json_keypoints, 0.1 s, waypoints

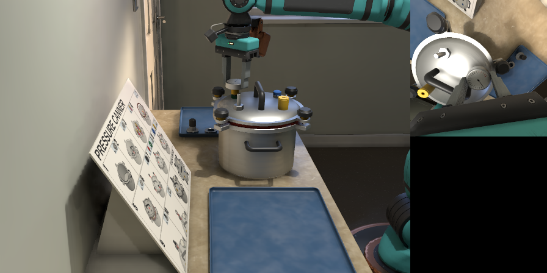R 627 -55 1082, 0 0 -100, 67 -74 0, 51. Camera 820 1115 1439, -9 -91 -40, -100 9 0
{"arm": {"points": [627.0, -55.3, 1202.1, 603.2, -29.2, 1082.1, 650.9, -81.7, 1082.2]}}

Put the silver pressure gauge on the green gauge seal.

{"arm": {"points": [626.2, -54.6, 1202.0, 621.3, -24.6, 1081.9, 630.9, -84.9, 1082.0]}}
